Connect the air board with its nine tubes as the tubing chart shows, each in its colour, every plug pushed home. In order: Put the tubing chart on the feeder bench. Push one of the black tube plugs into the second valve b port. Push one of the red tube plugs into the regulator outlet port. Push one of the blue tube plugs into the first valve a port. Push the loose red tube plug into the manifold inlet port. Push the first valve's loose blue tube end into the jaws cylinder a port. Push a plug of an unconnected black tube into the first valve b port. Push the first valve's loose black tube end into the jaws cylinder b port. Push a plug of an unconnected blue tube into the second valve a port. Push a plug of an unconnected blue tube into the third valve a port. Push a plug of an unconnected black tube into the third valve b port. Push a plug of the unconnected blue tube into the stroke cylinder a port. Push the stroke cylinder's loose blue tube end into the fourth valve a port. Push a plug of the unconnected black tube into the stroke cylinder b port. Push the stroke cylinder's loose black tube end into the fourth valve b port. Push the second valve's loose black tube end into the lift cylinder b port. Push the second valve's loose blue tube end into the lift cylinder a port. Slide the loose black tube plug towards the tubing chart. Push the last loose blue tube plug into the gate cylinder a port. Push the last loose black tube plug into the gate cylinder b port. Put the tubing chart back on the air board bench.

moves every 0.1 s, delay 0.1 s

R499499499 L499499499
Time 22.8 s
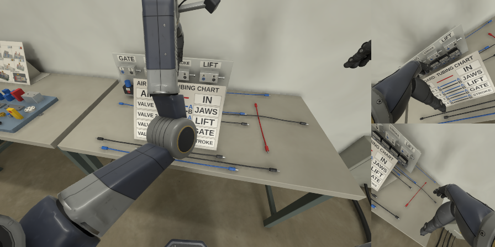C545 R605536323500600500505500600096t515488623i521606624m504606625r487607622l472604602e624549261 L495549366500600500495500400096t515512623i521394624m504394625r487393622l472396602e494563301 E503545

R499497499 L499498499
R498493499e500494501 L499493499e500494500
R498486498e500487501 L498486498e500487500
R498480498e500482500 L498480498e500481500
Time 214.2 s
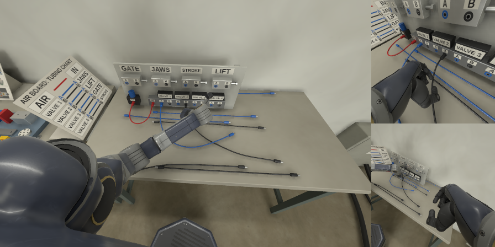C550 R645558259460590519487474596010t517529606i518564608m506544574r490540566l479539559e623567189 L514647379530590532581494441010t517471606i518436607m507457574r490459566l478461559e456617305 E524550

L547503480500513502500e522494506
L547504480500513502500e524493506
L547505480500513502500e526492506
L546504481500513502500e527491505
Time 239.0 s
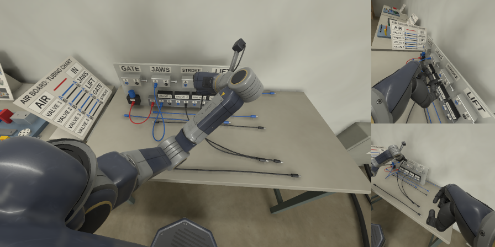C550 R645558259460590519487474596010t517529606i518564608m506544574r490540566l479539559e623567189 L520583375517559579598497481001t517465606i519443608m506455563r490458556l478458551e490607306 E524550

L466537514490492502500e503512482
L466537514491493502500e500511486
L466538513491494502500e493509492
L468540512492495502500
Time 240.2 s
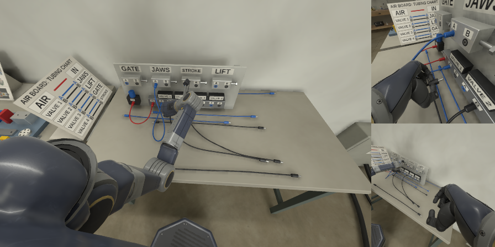C550 R645558259460590519487474596010t517529606i518564608m506544574r490540566l479539559e623567189 L481641390502586551600500495001t517465606i519443608m506455563r490458556l478458551e478621294 E524550

L489525519497501500500
L496515521
L500508518
L500503508
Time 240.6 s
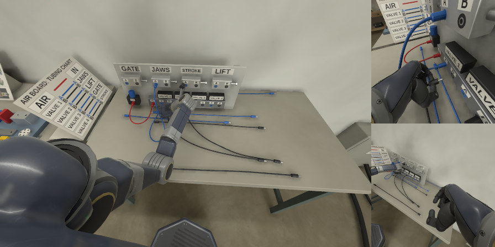C550 R645558259460590519487474596010t517529606i518564608m506544574r490540566l479539559e623567189 L477651399503588548600500494001t517465606i519443608m506455563r490458556l478458551e477619298 E524550

hold
hold
hold
L499500500
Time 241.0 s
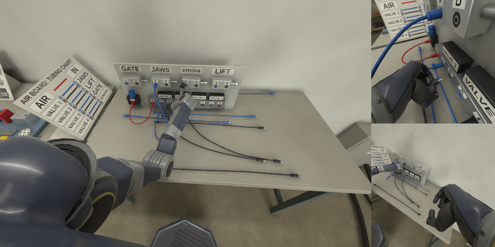C550 R645558258460590519487474596010t517529606i518564608m506544574r490540566l479539559e623567189 L477652400503587548600500494001t517465606i519443608m506455563r490458556l478458551e478617300 E524550

hold
hold
hold
hold
L497500504
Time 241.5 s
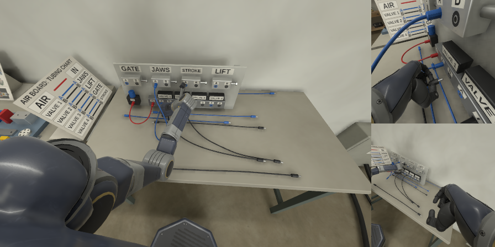C550 R645558259460590519487474596010t517529606i518564608m506544574r490540566l479539559e623567189 L477652400503588548600500494001t517465606i519443608m506455563r490458556l478458551e478617300 E524550

L496502509500499500500
L496502511
L497502509500498499500
L498500506
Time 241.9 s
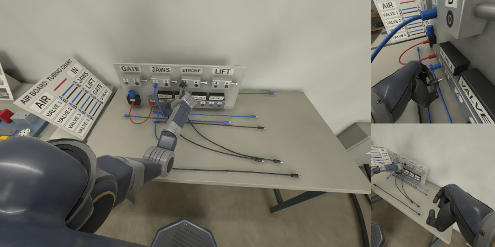C550 R645558259460590519487474596010t517529606i518564608m506544574r490540566l479539559e623567189 L477652403502588548600500495001t517465606i519443608m506455563r490458556l478458551e478615303 E524550

L499499503500500500500
L499499503
L499499503
L499499502
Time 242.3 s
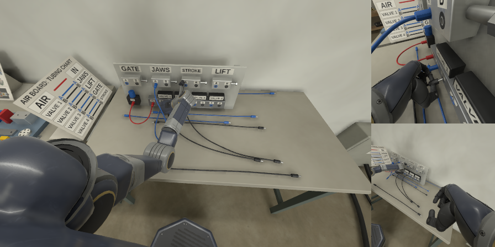C550 R645558258460590519487474596010t517529606i518564608m506544574r490540566l479539559e623567189 L476653406502588548600500496001t517465606i519443608m506455563r490458556l478458551e479613305 E524550

L499498503
L500497503
L501495504
L501494504
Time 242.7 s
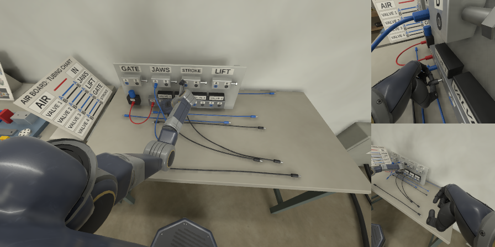C550 R645558259460590519487474596010t517529606i518564608m506544574r490540566l479539559e623567190 L476652407502588548600500496001t516465606i519443608m506455563r490458556l478458551e479612307 E524550

L502494504
L502494504
hold
hold
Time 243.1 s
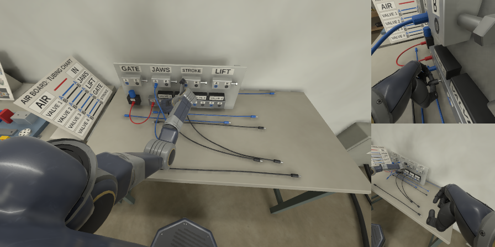C550 R645558259460590519487474596010t517529606i518564608m506544574r490540566l479539559e623567190 L477651408502588548600500497001t516465606i519443608m506455563r490458556l478458551e479611308 E524550

hold
L500497505501499500500
L501497508501497500500
L501496510
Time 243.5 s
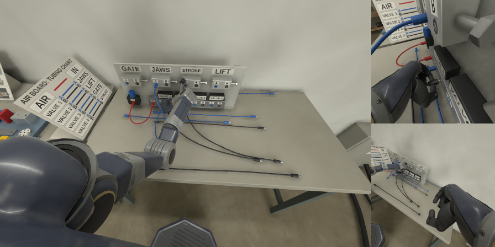C550 R645558259460590519487474596010t517529606i518564608m506544574r490540566l479539559e623567189 L477651408502588548600500497001t516465606i519443608m506455563r490458556l478458551e480610308 E524550

L501496512
L501496512
L501495511
L501496509
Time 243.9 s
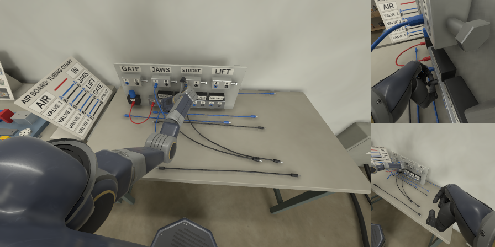C550 R645558259460590519487474596010t517529606i518564608m506544574r490540566l479539559e623567190 L477651410500588548600500500001t514465606i519442608m506455563r490458556l478458551e481607312 E524550

L500497509
L501498510
L502498510
hold
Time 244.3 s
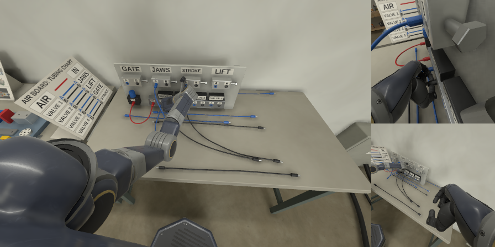C550 R645558259460589519487474596010t517529606i518564608m506544574r490540566l479539559e623567191 L477651412500588548600500500001t513464605i519442608m506455563r490458556l478458551e481606314 E524550

L503497510
L502496510
L501496508
L500498504
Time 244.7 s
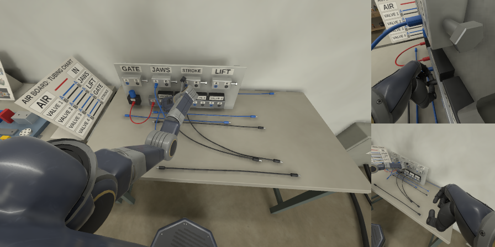C550 R645558259460590519487474596010t517529606i518564608m506544574r490540566l479539559e624567191 L478651412500588548600500501001t512464605i518442608m506455563r490458556l478458551e481605314 E524550

L500499499
L500499499
L500499500
hold
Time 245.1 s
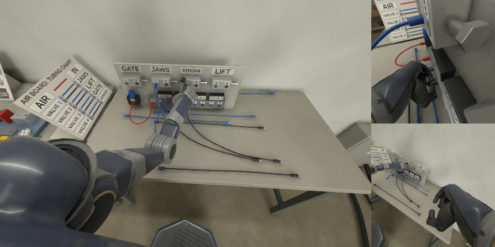C550 R645558259460590519487474596010t517529606i518564608m506544574r490540566l479539559e623567190 L477651410500588548600500500001t514465605i519442608m506455563r490458556l478458551e480608311 E524550

hold
L499499499500500500500
hold
hold
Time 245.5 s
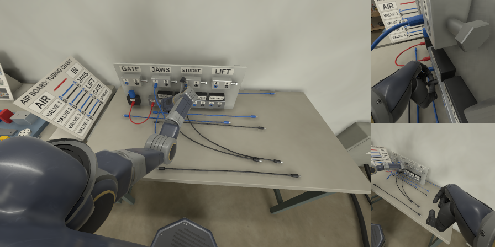C550 R645558259460590519487474596010t517529606i518564608m506544574r490540566l479539559e623567189 L477651410500588548600500500001t514465605i519442608m506455563r490458556l478458551e480608311 E524550

hold
Lt505481489i504519487
Lt502492496i501509495
Lt500501500i500500501
Lt500502500i500499500
Lt500503500i500498499
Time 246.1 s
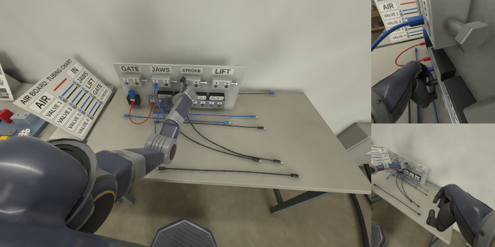C550 R645558258460590519487474596010t517529606i518564608m506544574r490540566l479539559e623567189 L477651410500588548600500500002t514465606i518441609m506455563r490458556l478458551e480608310 E524550

Lt500504500i500497499
Lt502506501i500494499m500501504r500500503l500501503
Lt503504501m500501507r500501504
Lt503501500i499498499m500502508r500503504l501502506
